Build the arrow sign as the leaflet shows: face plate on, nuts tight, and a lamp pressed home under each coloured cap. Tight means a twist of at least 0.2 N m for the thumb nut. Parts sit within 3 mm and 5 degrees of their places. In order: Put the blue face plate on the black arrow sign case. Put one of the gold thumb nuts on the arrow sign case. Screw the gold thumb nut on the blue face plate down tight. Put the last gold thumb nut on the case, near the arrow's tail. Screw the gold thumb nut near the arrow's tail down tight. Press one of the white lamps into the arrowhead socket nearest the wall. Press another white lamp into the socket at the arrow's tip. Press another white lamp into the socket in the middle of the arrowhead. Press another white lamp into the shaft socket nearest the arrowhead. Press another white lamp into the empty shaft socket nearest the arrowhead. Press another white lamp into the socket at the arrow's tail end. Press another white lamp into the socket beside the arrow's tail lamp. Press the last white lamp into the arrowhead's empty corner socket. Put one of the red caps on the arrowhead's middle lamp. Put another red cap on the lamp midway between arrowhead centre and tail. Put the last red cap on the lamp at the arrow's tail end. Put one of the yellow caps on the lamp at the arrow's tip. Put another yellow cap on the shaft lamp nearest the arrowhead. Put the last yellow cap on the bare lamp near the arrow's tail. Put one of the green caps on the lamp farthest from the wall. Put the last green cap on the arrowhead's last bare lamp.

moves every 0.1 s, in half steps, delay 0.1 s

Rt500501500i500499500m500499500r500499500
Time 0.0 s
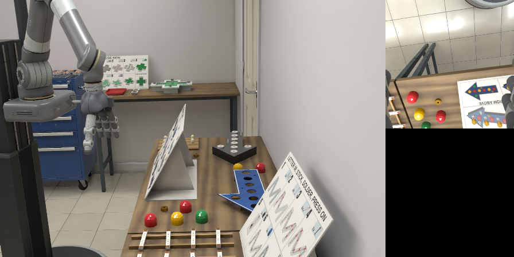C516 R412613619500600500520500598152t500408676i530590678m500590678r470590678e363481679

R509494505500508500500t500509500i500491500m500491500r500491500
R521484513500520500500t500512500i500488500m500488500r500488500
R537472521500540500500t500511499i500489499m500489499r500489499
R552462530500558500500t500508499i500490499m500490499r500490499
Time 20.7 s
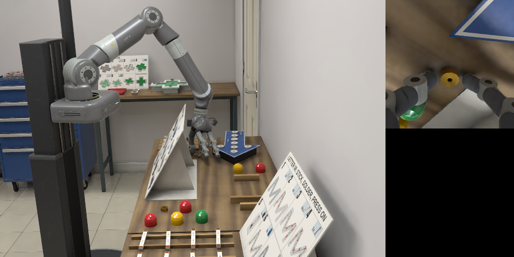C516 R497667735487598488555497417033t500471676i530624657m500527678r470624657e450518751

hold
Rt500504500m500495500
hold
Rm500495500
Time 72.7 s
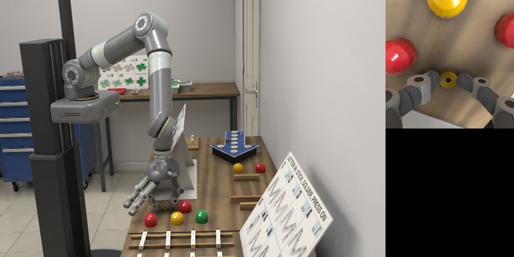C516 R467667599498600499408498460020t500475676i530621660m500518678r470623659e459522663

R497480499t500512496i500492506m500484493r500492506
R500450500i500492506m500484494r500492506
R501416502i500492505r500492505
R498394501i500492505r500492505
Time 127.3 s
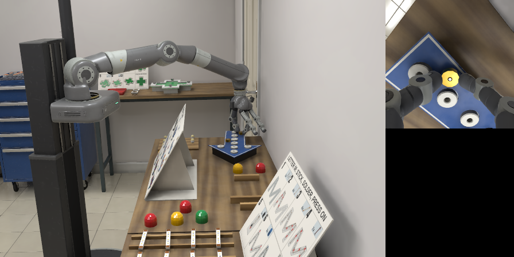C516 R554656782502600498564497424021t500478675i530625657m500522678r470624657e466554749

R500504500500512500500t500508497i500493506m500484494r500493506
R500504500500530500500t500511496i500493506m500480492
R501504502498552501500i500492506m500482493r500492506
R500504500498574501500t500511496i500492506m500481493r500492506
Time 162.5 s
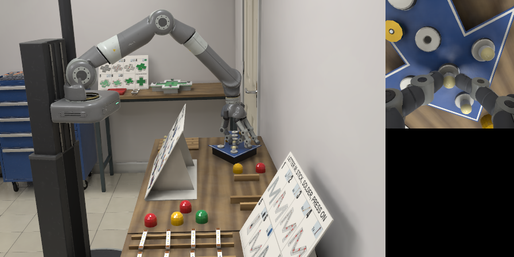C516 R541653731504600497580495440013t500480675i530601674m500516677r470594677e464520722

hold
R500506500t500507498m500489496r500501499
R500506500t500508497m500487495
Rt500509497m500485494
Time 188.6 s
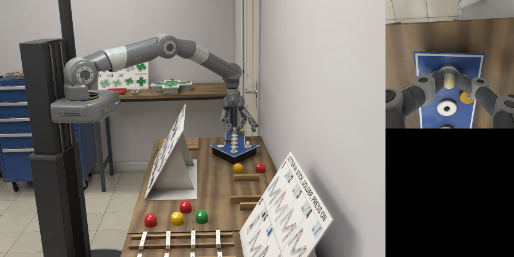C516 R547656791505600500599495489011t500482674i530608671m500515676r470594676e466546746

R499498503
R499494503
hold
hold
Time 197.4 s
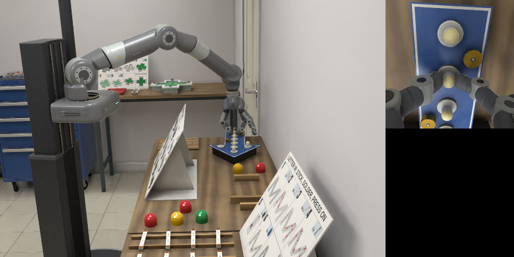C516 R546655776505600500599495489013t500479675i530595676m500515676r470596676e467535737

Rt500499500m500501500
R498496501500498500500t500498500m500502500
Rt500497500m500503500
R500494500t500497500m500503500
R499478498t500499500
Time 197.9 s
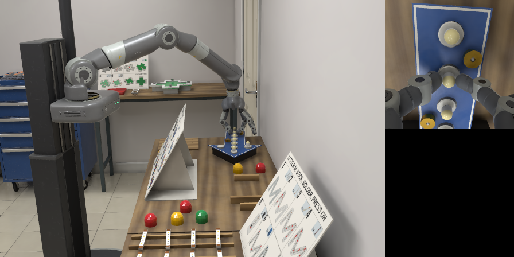C516 R546654776505600500599495490018t500477675i530595676m500518677r470596676e466535737

R490458498t500499500i500509496m500503500r500508496
R458452494t500498501i500519490m500504501r500517490
R423460492t500497501i500522486m500504501r500521487
R396476491i500518487m500504501r500519487
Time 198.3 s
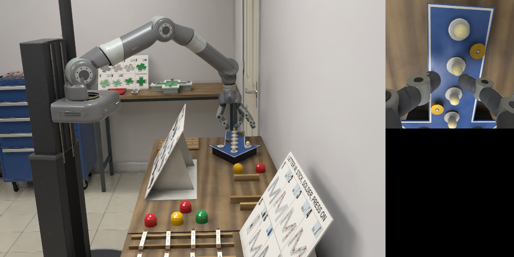C516 R540646775505600500599495490024t500475675i530608670m500522677r470607670e463527736

R383492487i500512491r500513490
R381500486i500508494r500507494
R381500486t500499500r500503497
R379500487r500504496
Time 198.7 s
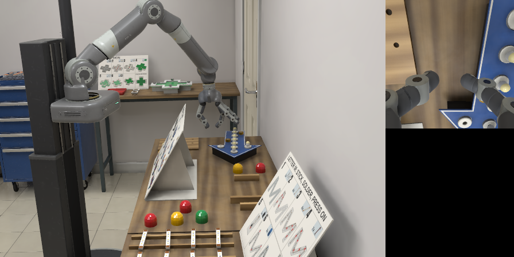C516 R514644773506600500599494490028t500473676i530624658m500525678r470621660e452508735

R379500487i500501499
R379500487499502503500
R381500486r500503497
R381502486
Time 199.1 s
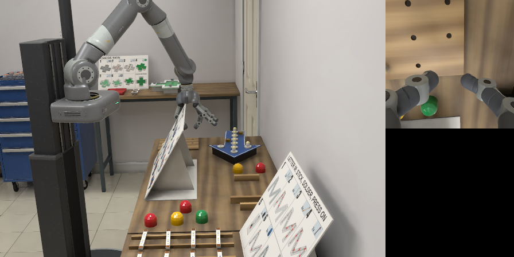C516 R488644770506600500599494489029t500473676i530624658m500525678r470621660e440496735

R382504488
R392518488r500503497
R408534490
R441542495r500503497
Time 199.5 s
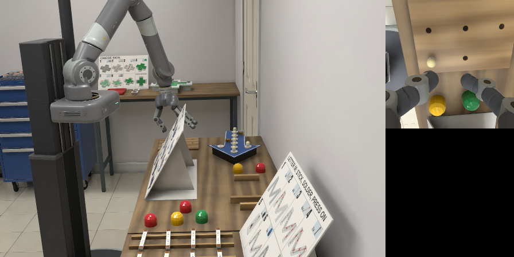C516 R463647767506600500599494489029t500473676i530623658m500525678r470619662e428489738

R472542497r500503497
R493526499r500503497
Rr500503497
R500500500r500503497
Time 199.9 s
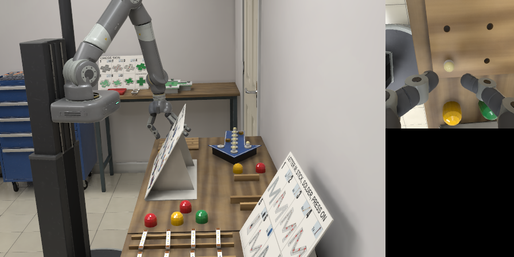C516 R457654767505600499599495489029t500473676i530623658m500525678r470617663e429492744

hold
R500502500r500505496
R501514502r500506495
R501528502
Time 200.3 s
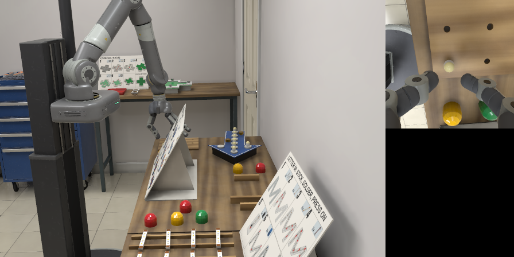C516 R457655767505600500599495489029t500473676i530623658m500525678r470617664e429492744

R503538501r500505496
R503540501r500505496
R499534498r500505496
R499524498r500503497
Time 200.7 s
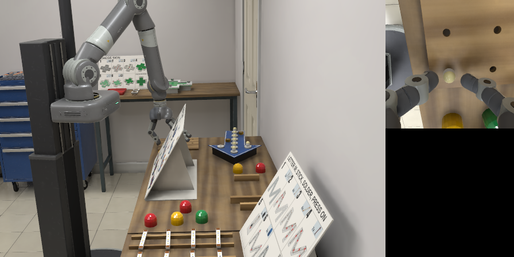C516 R457662767505600499599495489029t500473676i530623658m500525678r470622660e433498749

R500512500
hold
Rt500499501
hold
Rm500497501
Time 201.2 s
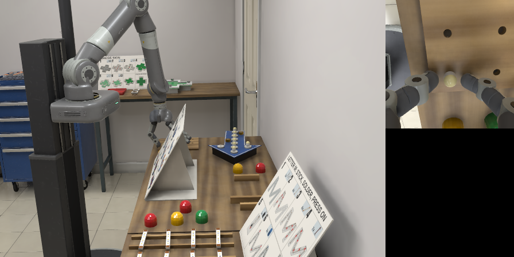C516 R457665767504600500599496489029t500473675i530623658m500525678r470624657e434500750

Rm500489500
Rt500503499i500501499m500495498r500499501
Rt500504499i500498501m500496498r500495504
Ri500497502m500500498r500493506
Rt500507499i500497502m500496499r500492506
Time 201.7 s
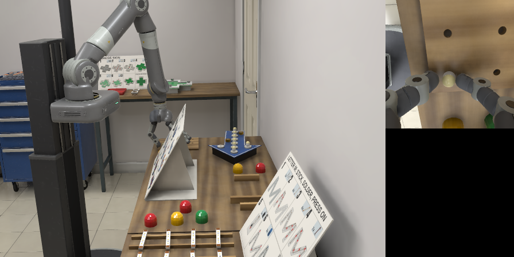C516 R457665767504600500599496489021t500474675i530622660m500518677r470623658e435500750

Rt500507499i500499500m500495499r500493505
R502502499i500501499m500494499r500493505
R502498499t500506499i500502498m500493498r500494504
R502478499t500506498i500502498m500491497r500494504
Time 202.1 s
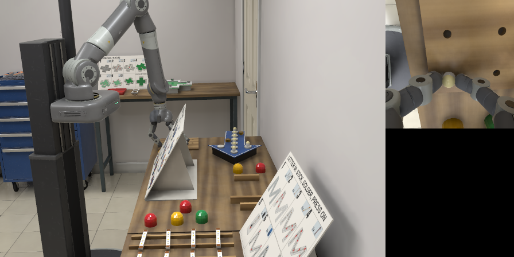C516 R457665767505600500599495489015t500479675i530613667m500516676r470614665e434501750

R504452498t500507498i500502498m500490496r500494504
R519430489t500508498i500503498m500489496r500495504
R539424479t500509497i500503498m500487495r500495503e487452429
R566438467t500509497i500503498m500486495r500495503e507468425
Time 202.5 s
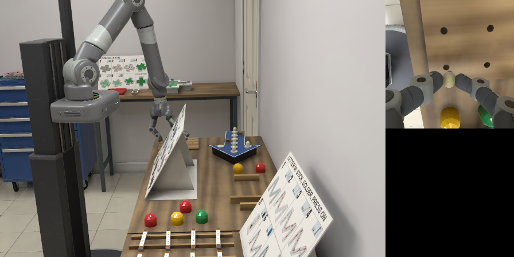C516 R459656766505600500599495489013t500480675i530609669m500516676r470607670e431494744

R590458457t500510497i500500499m500485494e525488432
R604478453t500511496i500498501m500484493r500495502e541506443
R609490450t500512496i500498501m500482493r500495502e551518452
R612496447i500492505m500481492r500495502
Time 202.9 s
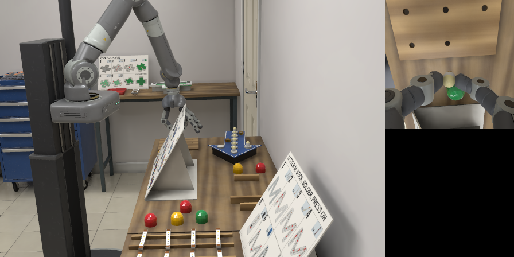C516 R477646758505600500599495489012t500480675i530610668m500516676r470602673e435490730

R614500446r500496502
R613500444
R612500447i500496502
R609502449
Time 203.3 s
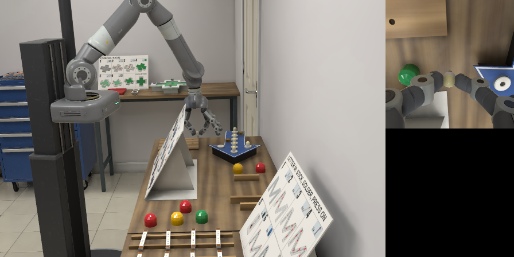C516 R502645746504600499599496489012t500480675i530603673m500516676r470596675e447497720

R601506452i500497501r500499501
R573520466i500497501
R539530483i500496502
R513522494i500495502
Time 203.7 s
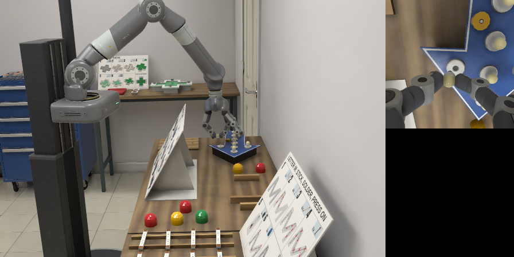C516 R523647736504600500599496489012t500480675i530599674m500516676r470595676e457506714

R504506498
hold
hold
hold
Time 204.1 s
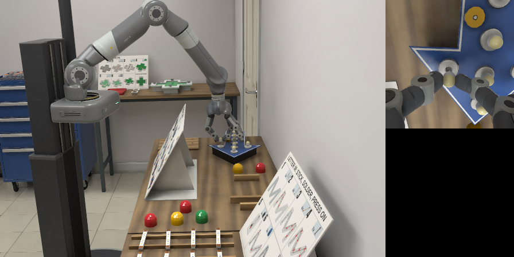C516 R525650735505600499599495489012t500480675i530595676m500516676r470595676e459508714

hold
R500508500
R501518502
R501522502
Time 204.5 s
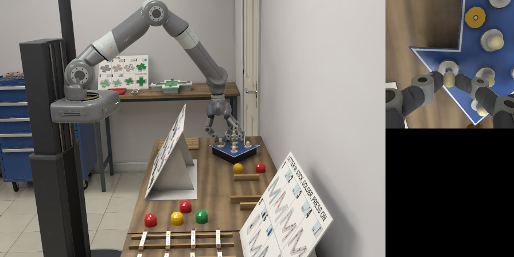C516 R525651735505600499599495489012t500480675i530594676m500516676r470595676e459509714

R500518500
R502516499
R502516499
R502510499
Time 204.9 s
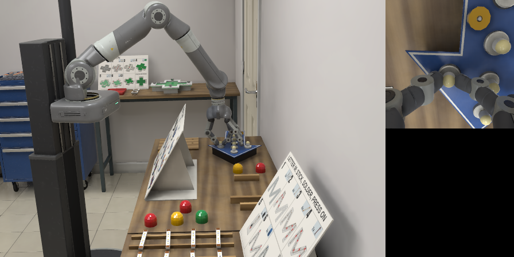C516 R525655735505600499599495489012t500480675i530594676m500515676r470595677e461511714

hold
hold
R501500502
R501494502
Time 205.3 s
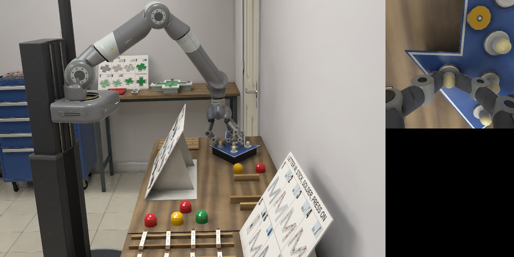C516 R525655735505600499599495489012t500480675i530594676m500516676r470595677e461512714

R501494502
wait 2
Rt500506498m500490496
Rt500500499m500499500
Rt500498500m500501500
Rt500497500m500503500
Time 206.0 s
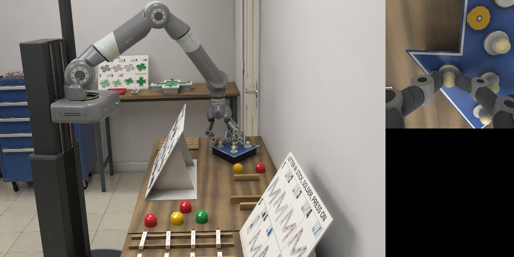C516 R525655735505600499599495489014t500480675i530594676m500516677r470595677e461511714

R500498500t500497500m500504499
R499496498500498500500t500492500i500509496m500509500r500508496
R499476498t500484501i500517491m500517501r500517491
R499450498i500517491m500515501r500517490
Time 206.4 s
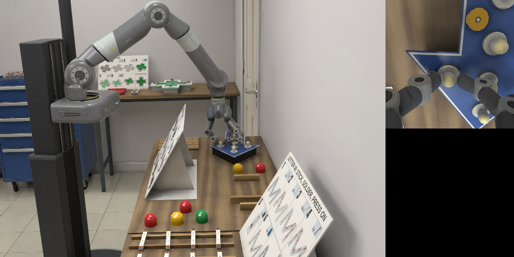C516 R526654735505600499599495489020t500477675i530594676m500520677r470595676e460511714

R498418501i500516489r500516490
R498398501t500495500i500514490m500505500r500512491
R500386500500496500500i500511491r500511491
R500384496500490500500i500507494r500507494
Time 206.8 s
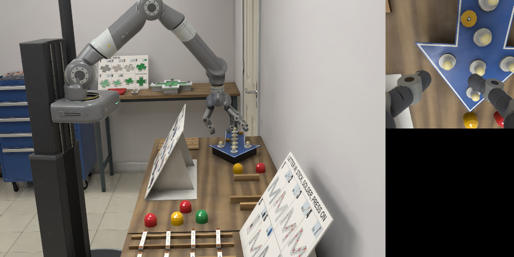C516 R525638735506600500599494490050t500462676i530617663m500536678r470617664e453501713

R496386486499484503500i500504497r500505496
R489388474499482503500
R481396456501478502500
R472406436499476503500
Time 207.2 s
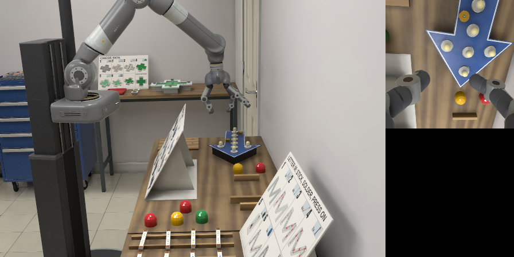C516 R525616734506600500600494499053t500461676i530624657m500537678r470624657e441490708

R464422417499476503500
R459438405499474503500
R453456396500472504500
R452468390499472503500
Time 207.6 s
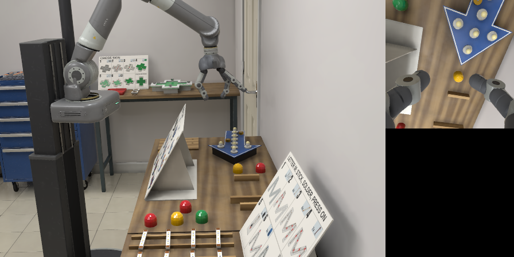C516 R518597719506600501598494517053t500461676i530625657m500537678r470625657e426480700

R451478386499472503500
R451486386499470503500
R450494384499470503500
R450498384499470503500
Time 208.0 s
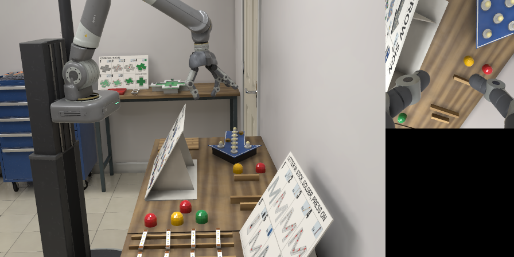C516 R506590692505600502591495541053t500461676i530625657m500537678r470625657e415475694

R450500384499470503500
R452500394499472503500
R471500434500484500500
R491500480
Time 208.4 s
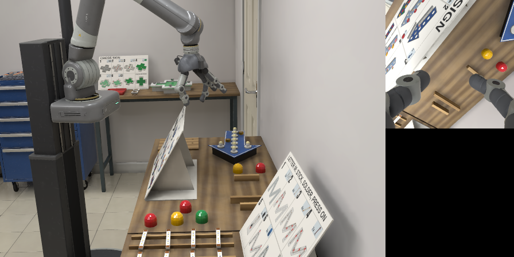C516 R495589667504600503579495561053t500461676i530625657m500537678r470625657e409474689

hold
hold
R500500500498500501500
hold
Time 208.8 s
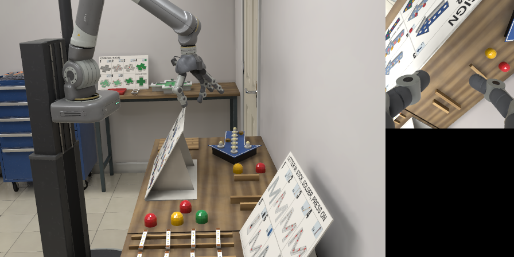C516 R494589665504600503578495562053t500461676i530625657m500537678r470625657e408474689

R489500474500492500500
R468500427501480502500
R451500393501472502500
R447500383500470500500
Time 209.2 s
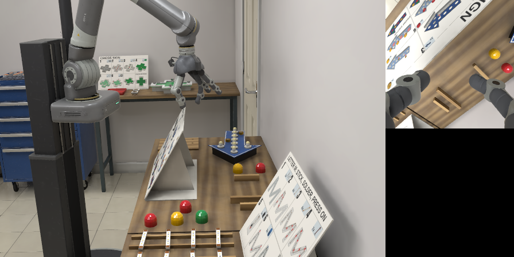C516 R491589657503600503573496568053t500461676i530625657m500537678r470625657e408474687

R451500386500472500500
R451502386498472501500
R451506386498472501500
R452508388498474501500
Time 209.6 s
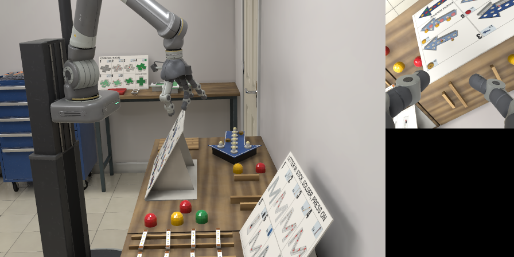C516 R480589632502600504556496583053t500461676i530625657m500537678r470625657e407475680

R451512393498476501500
R453520396498478501500
R456530399498480501500e501524441
R458538403497480499500
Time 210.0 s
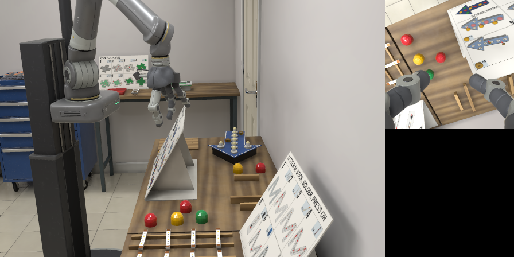C516 R469592608501600504539496592053t500461676i530625657m500537678r470625657e408478670

R462548412497486499500
R465560424498492501500
R473572438
R479580452499500498500
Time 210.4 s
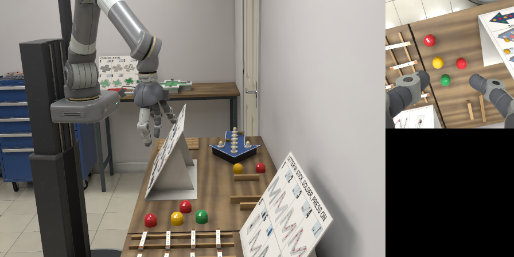C516 R460603588501600504528496596053t500461676i530625657m500537678r470625657e409486655

R486586467
R492590482
R499590494
R502588499
